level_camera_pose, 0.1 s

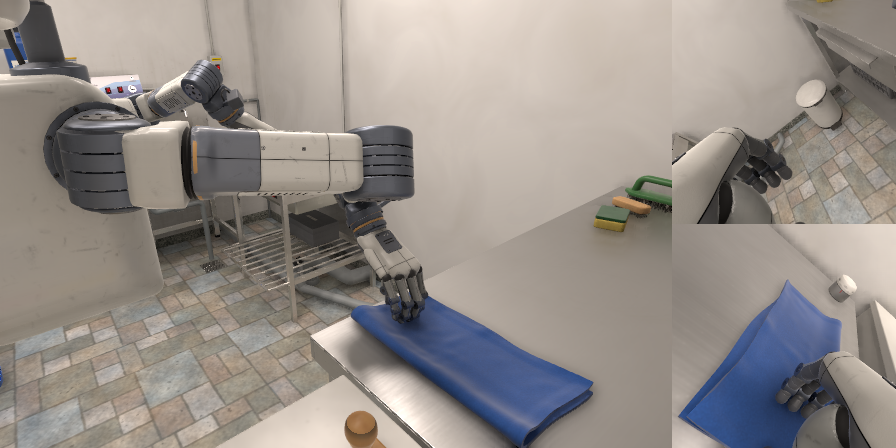R 98 417 615, 3 100 -3, 59 -4 -81, 42, tips 15 18 124, 21 75 125, 4 76 125, -13 75 122, -27 78 109. L -158 242 864, 0 100 0, -81 0 -58, 42, tips 15 -18 124, 21 -75 125, 4 -76 125, -12 -76 122, -28 -78 109. Camera 441, -1 39 92, 100 4 0
R524604404503600497559496419042t500500500i500500500m500500500r500500500l500500500 L460560466500600500419500442042t500500500i500500500m500500500r500500500l500500500

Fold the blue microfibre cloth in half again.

R524605404503600497559496419042t500499500i500501500 L460560466499600500419500441042t500501500i500499501
